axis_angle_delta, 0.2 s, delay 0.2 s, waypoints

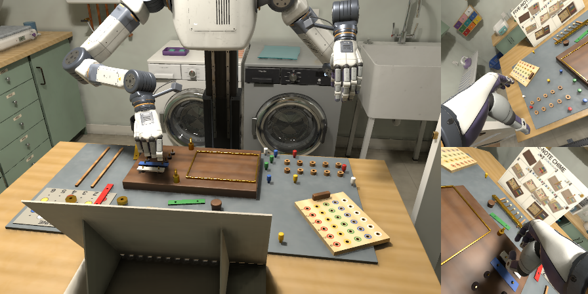R 513 -112 950, -2 8 -100, 95 32 1, 12, tips 17 28 106, 17 66 108, 6 43 74, -10 40 66, -21 39 60. L 368 387 1112, 0 0 -100, -100 0 0, 96, tips 15 12 123, 21 -106 124, 4 -106 125, -13 -107 122, -28 -104 102. Base. Camera 1418 181 1490, -87 -11 -48, -12 99 -2

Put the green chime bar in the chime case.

right position: 1.7 1.2 0.9; rotation: -0.49 -0.12 0.86 8.5; gripper: 1.3; thumb: 0.0 0.0 0.0; index: 0.0 -0.1 0.0; middle: 0.0 0.0 -0.1; ring: 0.0 0.0 -0.1; little: 0.0 0.0 0.0
left position: 0.0 0.0 0.0; rotation: -0.95 -0.31 -0.02 0.1
base: 0.0 0.0 0.0
